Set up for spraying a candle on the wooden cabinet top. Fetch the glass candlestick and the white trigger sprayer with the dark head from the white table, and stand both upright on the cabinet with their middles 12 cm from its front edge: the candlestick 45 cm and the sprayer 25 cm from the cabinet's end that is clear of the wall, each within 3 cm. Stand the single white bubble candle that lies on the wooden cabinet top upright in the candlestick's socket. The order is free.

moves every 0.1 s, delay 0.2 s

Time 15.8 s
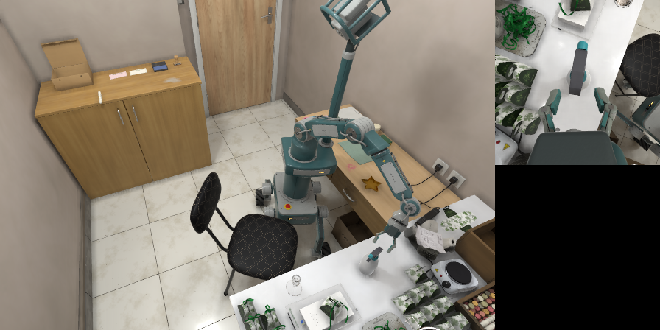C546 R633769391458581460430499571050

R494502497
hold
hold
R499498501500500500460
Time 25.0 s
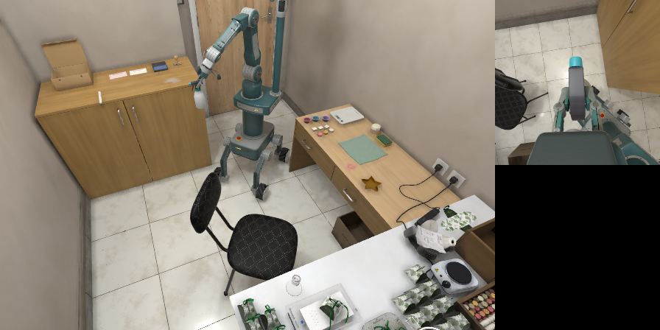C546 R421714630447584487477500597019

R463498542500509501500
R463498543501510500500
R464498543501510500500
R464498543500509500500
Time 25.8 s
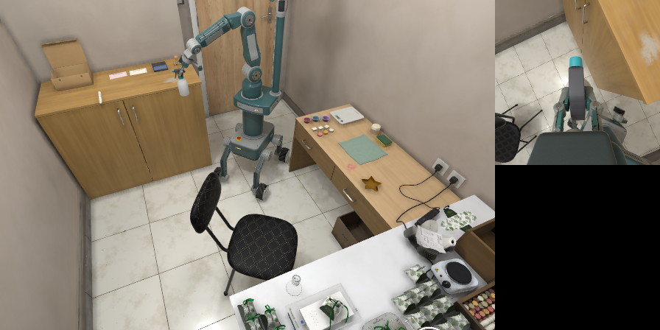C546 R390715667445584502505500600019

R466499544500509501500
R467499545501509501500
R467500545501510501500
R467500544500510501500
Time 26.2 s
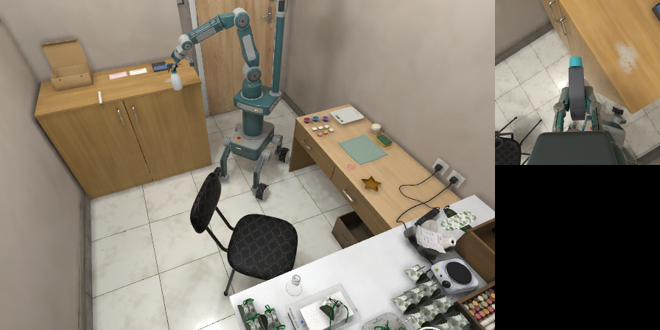C546 R376715687446583510518500598019

R466501543500509501500
R466501544500509501500
R467501544501509502500
R469501544501509502500
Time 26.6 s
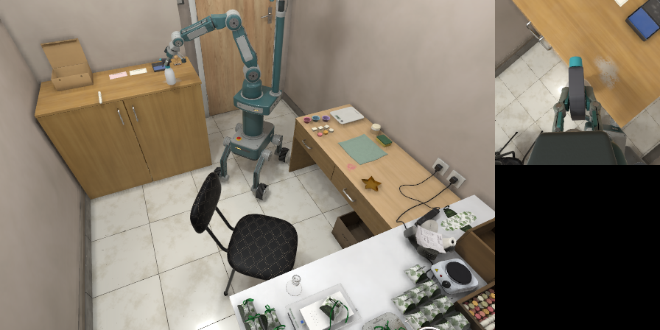C546 R361716706447583517532500595019

R471502544501509501500
R474503543500508501500
R479509536500506501500
R486515527501505501500
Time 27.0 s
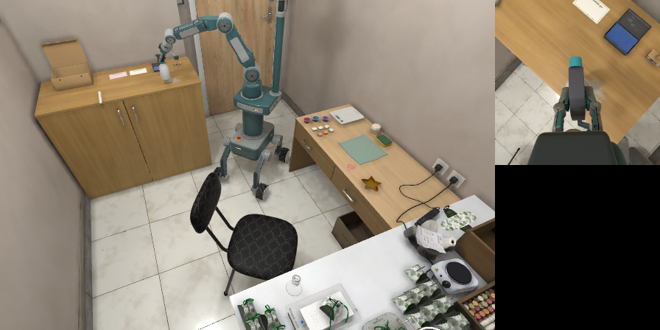C546 R349718725449582525544500590019

R493517515
R498516506500501501500
R500514501
R501511500
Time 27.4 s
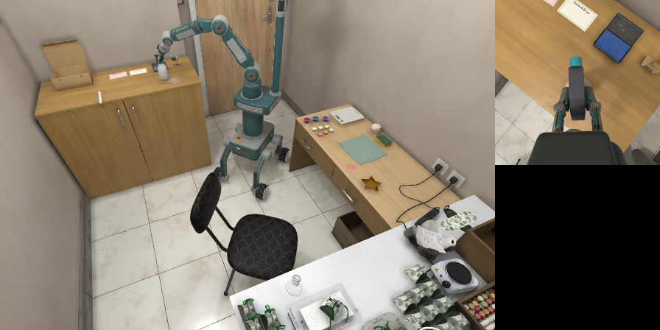C546 R345726733449582527548500588019

R501505499
hold
hold
R501504500500500499520
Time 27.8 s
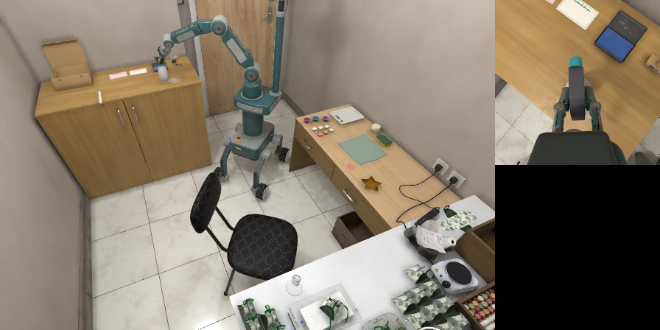C546 R344728733448581528548500588019

hold
hold
R502499499
hold
hold
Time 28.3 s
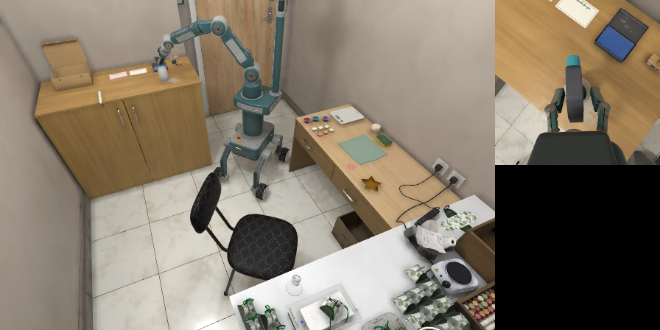C546 R344729733449582528548500588039

R505494498
R511487495
R519478490
R526470486
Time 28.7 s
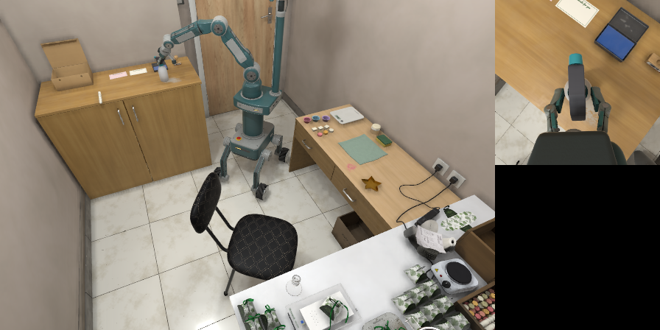C546 R346728733449582528548500588039

R531473478500498500525
R533484467499494499500
R531498459499491499500
R529510456500489499500
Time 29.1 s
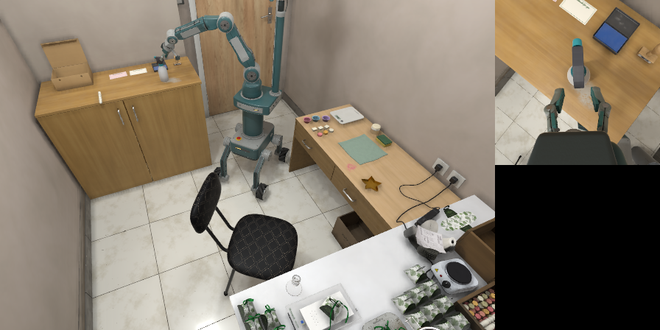C546 R359718722448582525544500590048

R528518455500488498500
R529519456499487498500
R530518457499487499500
R530518456499487499500
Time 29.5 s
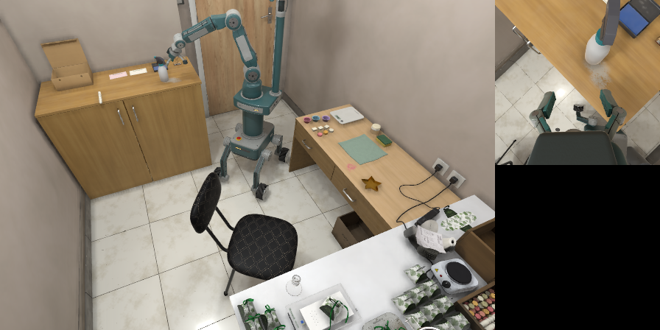C546 R369723705446583517530500595064

R530518456499487498500
R529516456499487499500
R529516455500487499500
R530516455500487499500
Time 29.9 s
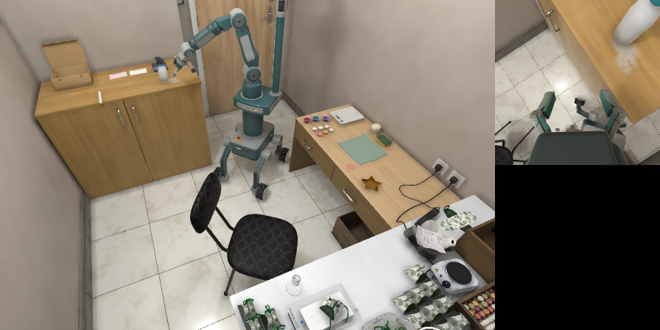C546 R383732683445583505509500600064

R531515455499487499500
R531514455499487500500
R531514456500486500500
R531514456500486499500
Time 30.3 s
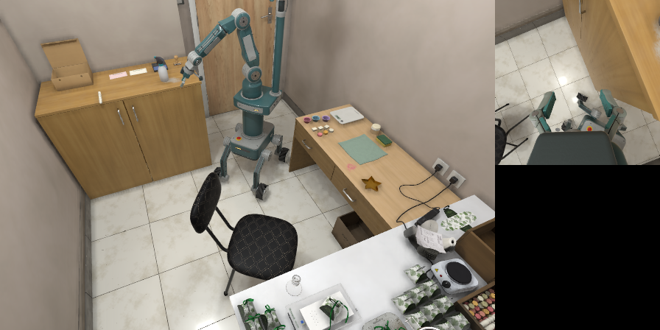C546 R394739666446584496492500600064

R532513455499486499500
R532513456499486500500
R532512456499486500500
R533512456499486499500
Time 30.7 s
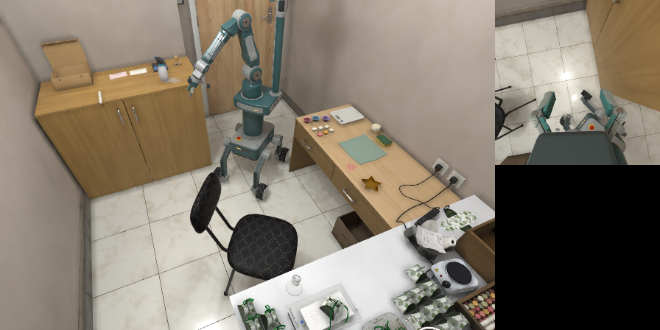C546 R409745644448584484470500595064

R534512456499486500500
R534512457500486500500
R535511458500486499500
R535511458499487499500
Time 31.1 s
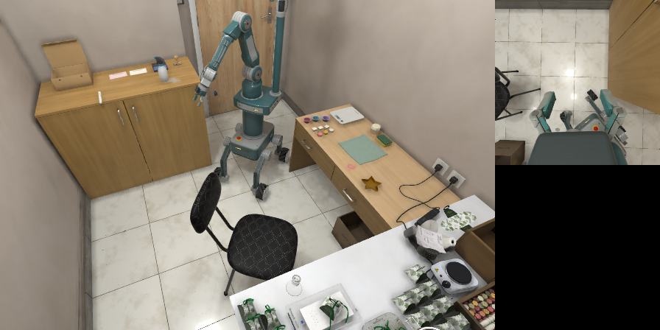C546 R423751625452584473451499587064

R537511459499487500500
R538510460500486500500
R538509460499486500500
R539510461499486500500
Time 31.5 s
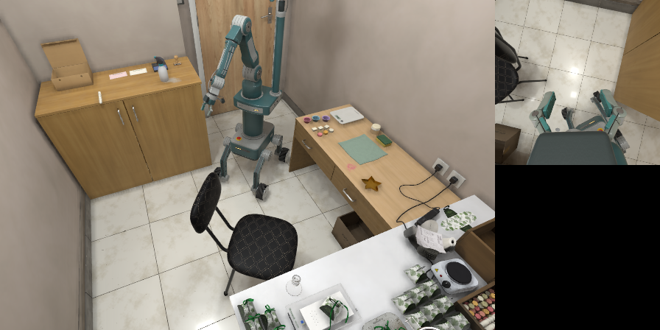C546 R437756609458584466437500577064

R540510462499486500500
R540509462499487500500
R540509462499487500500
R540509463499486500500
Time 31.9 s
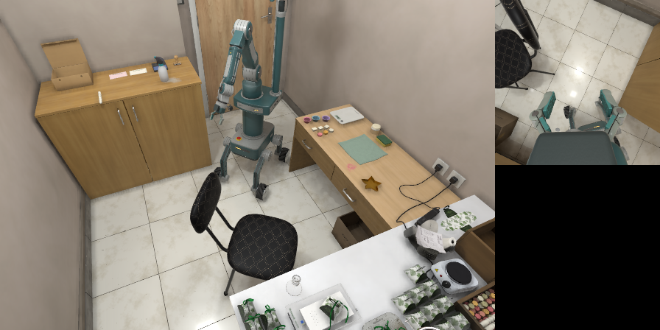C546 R453760591465583457422500563064

R540509463499486500500
R540509463499486500500
R541509464498486500500
R541509464498486500500
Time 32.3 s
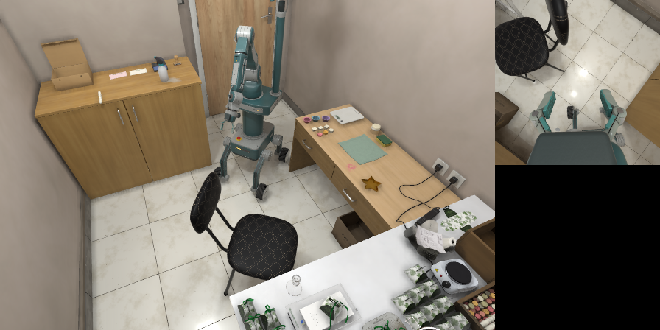C546 R471765574474583451411499546064

R541508464498487500500
R541508465498487500500
R541508465497486500500
R542508465497486500500
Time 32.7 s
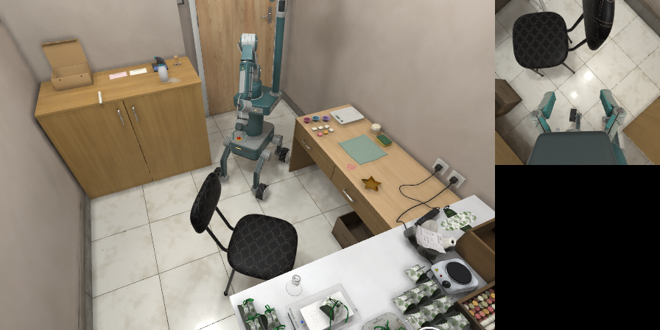C546 R491770556485582444403499525064

R542508466498487500500
R542508467498487500500
R541507470497488499500
R538506473497489499500
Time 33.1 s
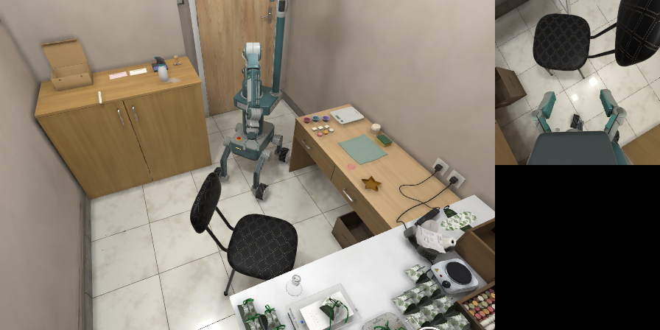C546 R509774540496580440400499505064

R533505478498491500500
R526504484498493500500
R518501490498495499500
R507499496
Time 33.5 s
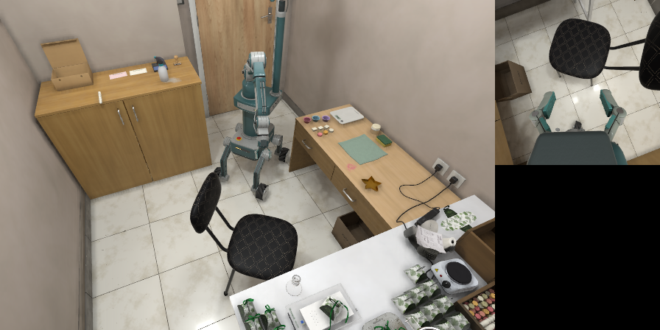C546 R523776531504579438400500493064

R501499500500499500500
hold
hold
B503501500
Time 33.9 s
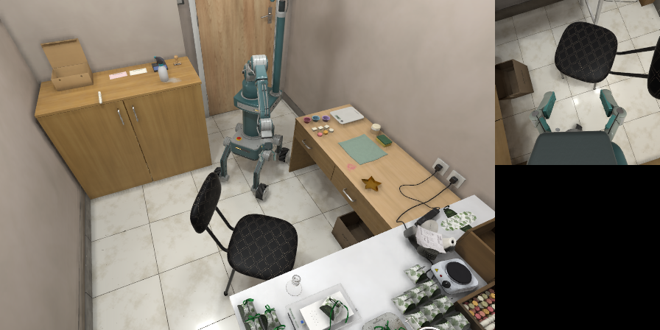C546 R526777529507578438401500489064

B513502501
B527504503
B540505505
B550507507
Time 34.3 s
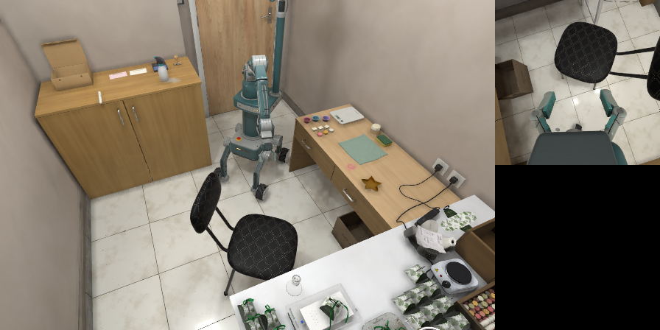C546 R525777526507578438401500489064

B557508507
B560508507
B558508507
B554507507
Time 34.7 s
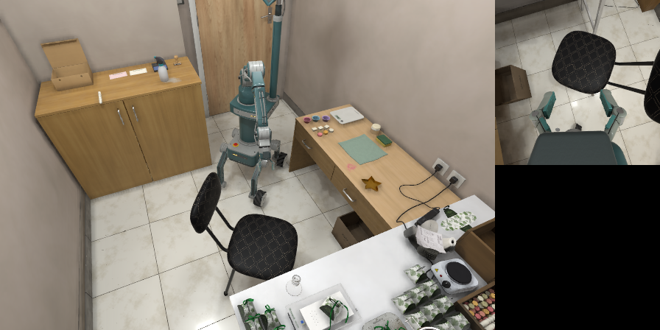C546 R521777504508578438401500487064

B546506506
B536505505
R499497502 B523503503
B510501501
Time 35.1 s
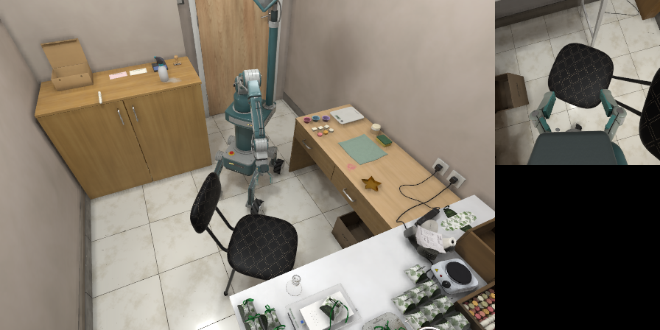C546 R517777482509578438401500485064

B504503500
B509509500
B518517500
B527524501
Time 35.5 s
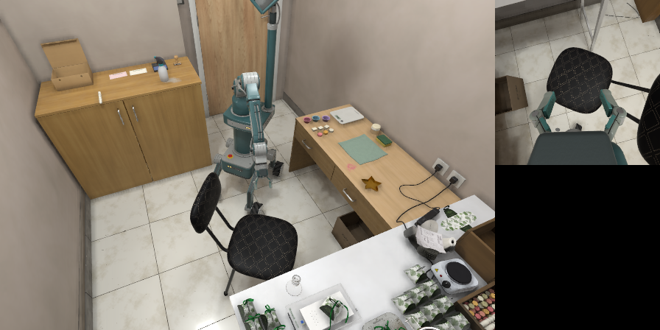C546 R517777479510578438401500485064

B533529501
B539533501
B543537501
B547540501
